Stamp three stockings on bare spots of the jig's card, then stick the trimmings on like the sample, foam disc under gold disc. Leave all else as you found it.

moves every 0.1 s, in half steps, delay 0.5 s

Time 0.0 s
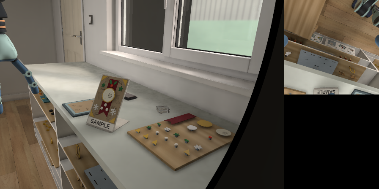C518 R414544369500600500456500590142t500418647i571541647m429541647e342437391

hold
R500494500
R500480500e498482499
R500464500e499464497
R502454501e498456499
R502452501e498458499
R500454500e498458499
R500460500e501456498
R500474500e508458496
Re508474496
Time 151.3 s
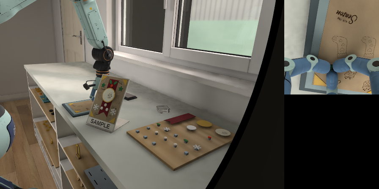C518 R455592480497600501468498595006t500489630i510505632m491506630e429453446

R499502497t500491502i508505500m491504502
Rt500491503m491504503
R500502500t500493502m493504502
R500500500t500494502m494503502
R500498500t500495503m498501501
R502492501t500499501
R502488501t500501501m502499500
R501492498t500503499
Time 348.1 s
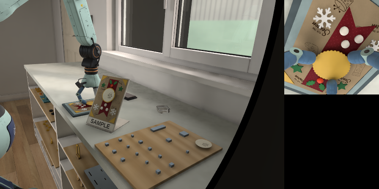C518 R442590483500600500443500582054t500465636i531518637m470517636e421450449

hold
hold
Rm499500500
Rt500498503i502501503m497501503
hold
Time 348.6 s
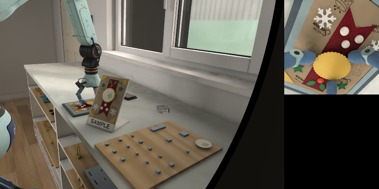C518 R442589483500600500443500582057t500464637i532518637m468519638e421450449

R501500503t500498502m496502503
Rm496502503
Ri501501501
Rm496502502
R499502502i501502501
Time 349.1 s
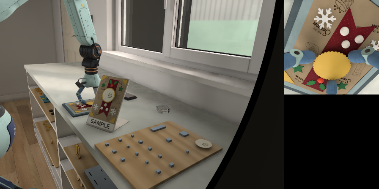C518 R442589483500600500443500582059t500463639i532518638m468519639e421450449

Rm495502502
R499500502
R500500500
R500500500m497502501
Ri500499499
R499498502m498502500
hold
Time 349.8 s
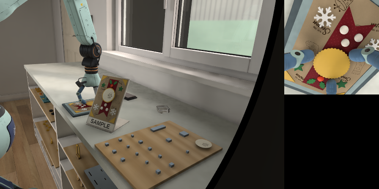C518 R442589484500600500443500582061t500462640i533519640m467519641e421449449

R500500500m501500499
Rm503499498
hold
R500492500t500504496i496498496m506497495
R500478500t500508498i490495497m510494498
R517466506t500501500i497499497m503498497
R546462519t500502498i499499499m502499499
R573472526t500508498i489493494m512493494
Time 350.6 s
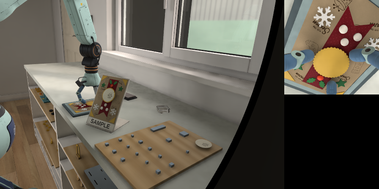C518 R442588484500600500443500582063t500462640i534519640m464521641e421449449

R592488527t500498500i502501499m498501499
R603498520500498500500t500499500i499500499m501499499
R608500507t500495499i507505502m492504501
R610498491
R604496476
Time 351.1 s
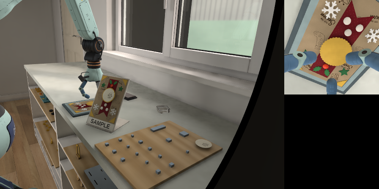C518 R447582486500600500443500582051t500466638i528516637m472517637e421446446

R598496463
R592500450i501500500
R585500441
R577498434
R575498427
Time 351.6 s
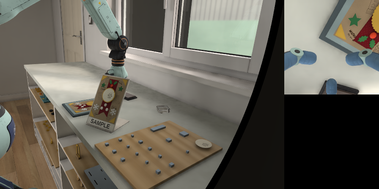C518 R475580489499600500442500582051t500466636i528517635m471516635e432456445

R572502424499498497500
R570502423
R570500419
R567498414500500500500
R563500412
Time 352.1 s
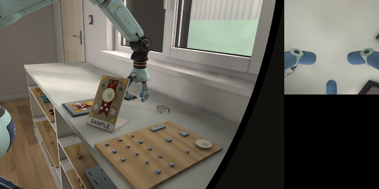C518 R500579475499600500442499582054t500466636i530517636m470517635e443462437

R562500412
R559498413
R556496414
R560498409
R558500408
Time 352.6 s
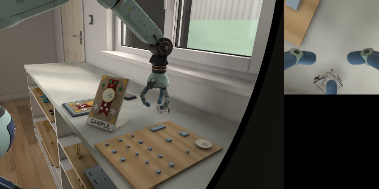C518 R519579452500600500441500581054t500466636i530517636m470517635e453468426

R556500410
R550500414499498497500
R545502416
R536502428
R529500438500500500500
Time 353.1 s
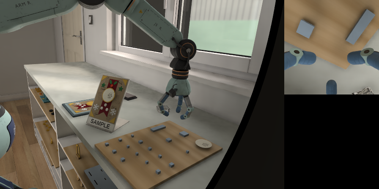C518 R536579428499600500441499581054t500466636i530517636m470517635e461476413

R520500456
R513500471
R508500484
hold
hold
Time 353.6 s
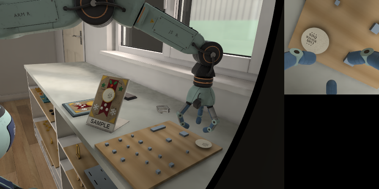C518 R549579404500600500441500581054t500466636i530517636m470517635e466489400

hold
R502510501
R504522501
R502532501
R502534501
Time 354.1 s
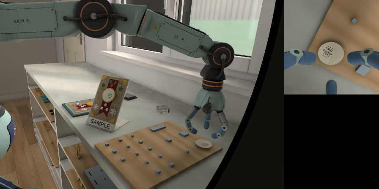C518 R552579397500600500441500580054t500466636i530517636m470517635e468496396

R500532500
R502524501
R502518501
R502510501
R500504500
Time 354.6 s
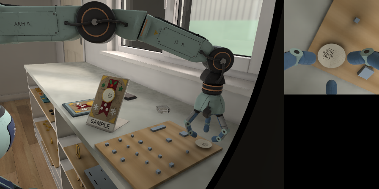C518 R553583397500600500441500580054t500466636i530517636m470517635e468500396

hold
hold
R498502499
R497502501
hold
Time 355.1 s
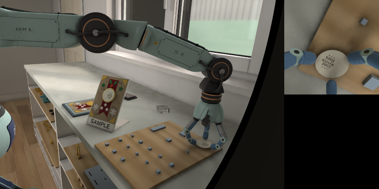C518 R553589397500600500441500580054t500466636i530517636m470517635e469505396

hold
hold
hold
hold
Rt500501499i499499499m501499499
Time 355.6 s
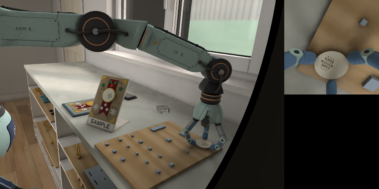C518 R553589397500600500441500580054t500466636i530517636m470517635e469504396

hold
hold
R499502497
R499504497
R501504498
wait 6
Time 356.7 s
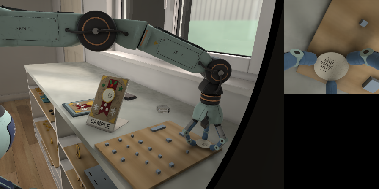C518 R553590397500600500441500580052t500467635i529517635m470517635e469504396

Rt500504498i496498498m505498498
hold
Rt500502499i500501500m501500500
Rt500500501i498499500m502499500
Rt500500501i497498499m503498499
Rt500501500m504498498
Rt500502499i497498498
hold
Rm502498499
hold
Rt500503498i497499499m503498499
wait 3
Ri498499499
R502502501t500501499
hold
hold
R500502500
R500500500
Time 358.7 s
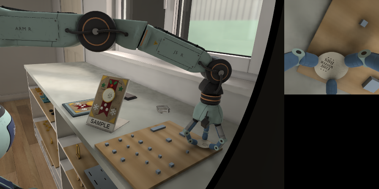C518 R553590397500600500441500580044t500470632i526515632m474515632e469504396

hold
R501500498
hold
R498498499
hold
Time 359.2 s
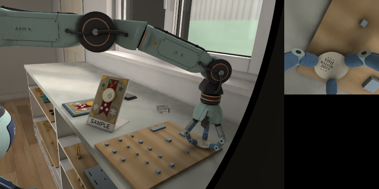C518 R553590397500600500441500580044t500469632i526515632m474515632e469505396

R500496500
R502494501
R502492501
R500492500
R500492500
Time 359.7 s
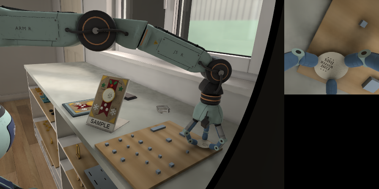C518 R552589397500600500441500580044t500469632i526515632m474515632e469504396

hold
hold
R500500500
hold
R500492500
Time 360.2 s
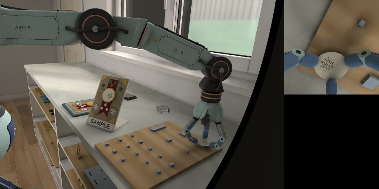C518 R553588397500600500441500580044t500469632i526515632m474515632e469503396

R497478501
R490468516
R479460541
R468466565
R462478582
R459492585
R454498587
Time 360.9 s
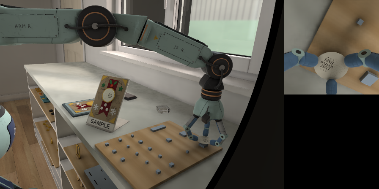C518 R552585397500600500441500580044t500469632i526515632m474515632e468500396

R451500589
R450500591
R448502592
R445502593
R442502592
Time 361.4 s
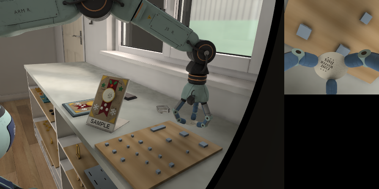C518 R544578415500600500441500580044t500469632i526515632m474515632e464482406

R438502588500502500500
R440502583
R442498583
R442496579
R436498577
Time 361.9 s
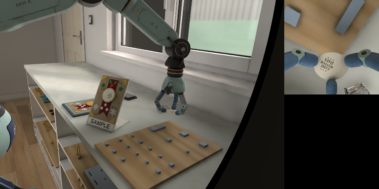C518 R530579440500600500441500581044t500469632i526515632m474515632e457472420

R434500572
R433500569
R428500565501502503500
R420498563
R416498557
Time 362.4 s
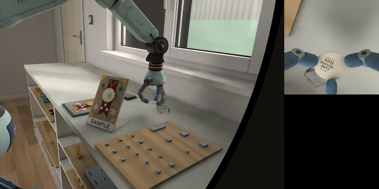C518 R513579464501600500441501581044t500469632i526515632m474515632e449466432

R412500545
R406502536
R398502529
R399500515
R399502498
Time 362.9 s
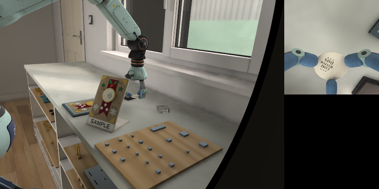C518 R493578483500600500442500582044t500469632i526515632m474515632e440461441

R402504482
R420504469499502502500
R432510465
R447522470
R463534478
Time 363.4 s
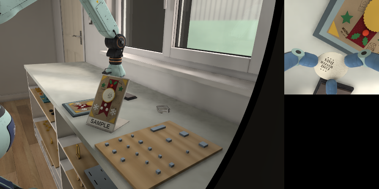C518 R467579492500600500442500582044t500469632i526515632m474515632e428453446

R483538489
R494534498
R498524499
R500512500
R500506500
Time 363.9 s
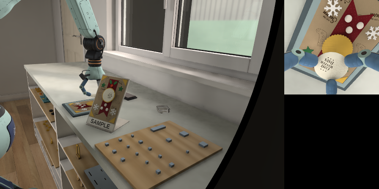C518 R445582484500600500443500582044t500469632i526515632m474515632e420445446

hold
hold
R500498500
hold
hold
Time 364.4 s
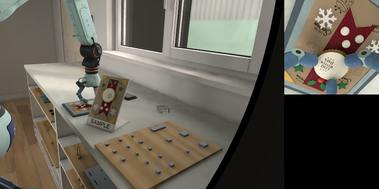C518 R443589483500600500443500582044t500469632i526515632m474515632e422450449

R500502500
hold
R500502500
R500502500
hold
hold
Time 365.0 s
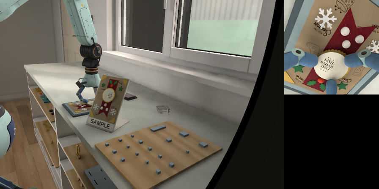C518 R442589483500600500443500582044t500469632i526515632m474515632e422450449

hold
Rt500501500i499500500m502499500
R499498502t500499501i501501501m500500501
Rt500498501i503502502m497502502
Rt500497502i504503503m496502502
Rt500497502m496503502
Rt500497502
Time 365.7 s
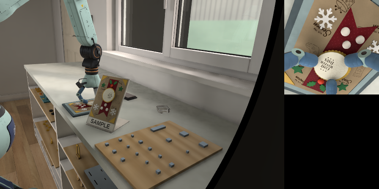C518 R442590483500600500443500582044t500469632i526515632m474515632e422450449

hold
R500500500m498501501
R498498499i502501501
R497498501
R499498502i501500500m500500501
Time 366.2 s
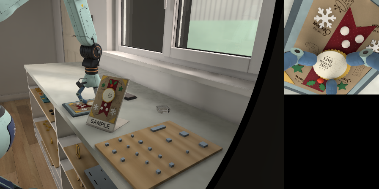C518 R442590483500600500443500582050t500467634i528516634m471516634e422450449

R500496500i499500500m501500500
R500494500t500500499i499500500
Rt500501499
hold
hold
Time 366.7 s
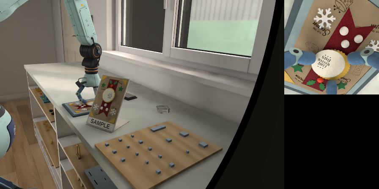C518 R442589483500600500443500582054t500465635i530517635m470517635e421449449

hold
Rt500505498i496497497m504497497
hold
Rm504497498
Ri496498499m503498499
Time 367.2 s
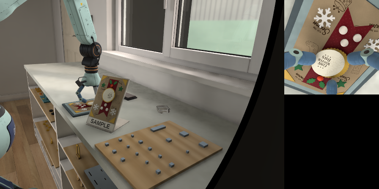C518 R442588483500600500443500582053t500466634i529517635m470518635e421449449

Rt500499501m503498500
Rt500497502i499499499m501500499
hold
Rt500500499i499499500m501500499
Rm501499500
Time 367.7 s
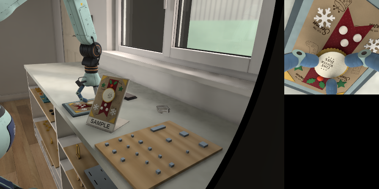C518 R442588483500600500443500582044t500471632i526515632m474515633e421449449

Ri499500500
hold
hold
hold
hold
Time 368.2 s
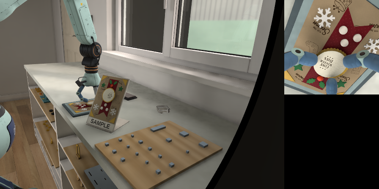C518 R442588483500600500443500582042t500469633i524513632m476514632e421449449

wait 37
R501500498
hold
R503498499
R501498498
hold
R501504498
R500508500
R500510500
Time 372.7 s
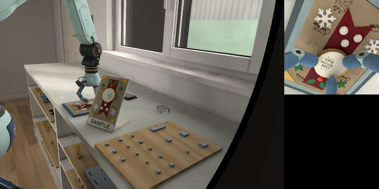C518 R442588483500600500443500582040t500469632i523513632m477513632e421449448

R500510500
R501510498
R501508498
hold
hold
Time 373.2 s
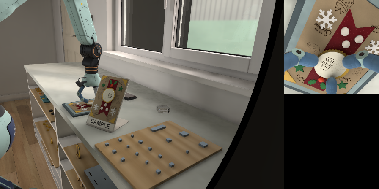C518 R442589483500600500443500582040t500469632i523513632m477513632e421449449

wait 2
Rm500500501
Rt500499501i503501502m498501502
R500504500t500498502i505503503m495503503
Ri506503503m494503503
R501502498t500497502i507504503m493504503
Ri507504503m493504503
R501502498t500496502i506503503m493504503
Rt500498501i505503503
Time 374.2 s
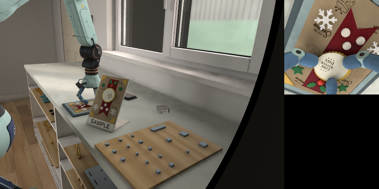C518 R442590483500600500443500582040t500470632i523513631m477513631e422450449

R500500500t500501500m494503503
R500500500t500501499i503501502m495503503
R500498500m498501502
R500494500i499499499
R499492502i498499499
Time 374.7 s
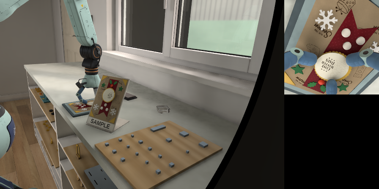C518 R443590483500600500443500582049t500467634i528516633m473516633e422450449

R499490502m502499499
Rm503499498
R500498500
Rm502499499
hold
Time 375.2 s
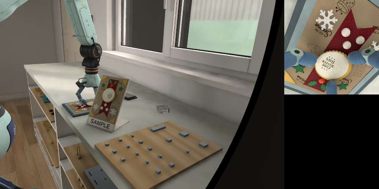C518 R443589483500600500443500582054t500467634i531518635m468518636e422449448

Rt500505499i494497498m506496498
Rt500501500i498499499m502499499
Rt500502500i495497498m504497498
Rt500507500i495497500m505497500
hold
Rt500502499i496497500m504498500
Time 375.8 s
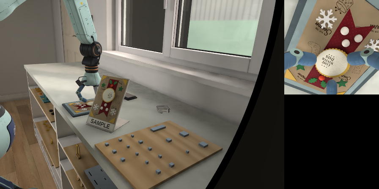C518 R443588483500600500443500582051t500467633i529517634m471517634e421448448

Rt500501499i499499499m501500499
Rt500503499i496498498m503498498
Rt500500499i498499499m501499499
Rt500501499i496498498m504497499
Rt500499501i501501501m499501501
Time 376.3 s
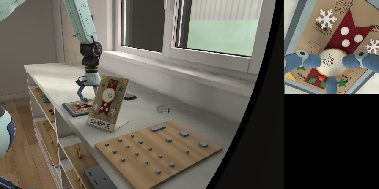C518 R443588483500600500443500582035t500475633i522513633m478513633e421448448

R500506500t500502500i498499500m501499500
R500514500t500504499i496498498m504498498
R500514500t500501500i501501501m499501501
R501512498i502501501
R501508498501500498500m497502502
R500508500
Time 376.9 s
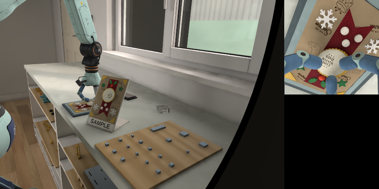C518 R443588483500600500443500582029t500476632i518511631m481510631e421448448

Rt500498502i503501502m497501502
hold
Rt500498503i504502503
Rt500497503m496502503
Ri505502503
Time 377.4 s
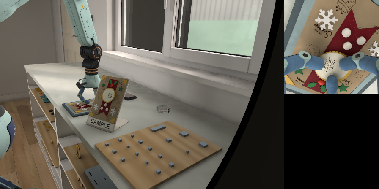C518 R443590483500600500443500582026t500478631i518511631m482511631e422450449

Ri505502503m495502503
R500506500t500494503i507503503m493503503
R498494499i508504504m493503503
R502476501t500493503m493503503
R521456512t500498501i503502501m498501501
R547448523t500501499i498499499m502499499
R575464533t500503498i496498498m503499498
R595488536m503499498
R604502529
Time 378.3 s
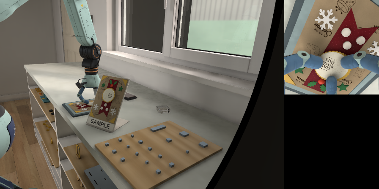C518 R442590483500600500443500582036t500475633i523513633m477513633e421449449

R608504513500498500500
R608504496
R602502482
R595500466
R591498454
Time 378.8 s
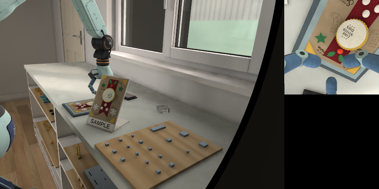C518 R458580489500600500443500582036t500474633i523513633m477513633e425450446

R587498440
R579498428
R572496418
R561494414501498498500
R552496408
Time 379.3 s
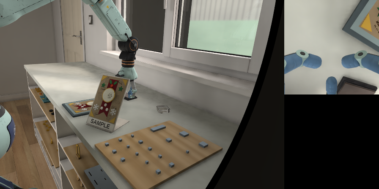C518 R486581487499600500442500582035t500475633i522513633m478513632e437461444

R547498406
R542498402
R536498400
R531500401
R527502401
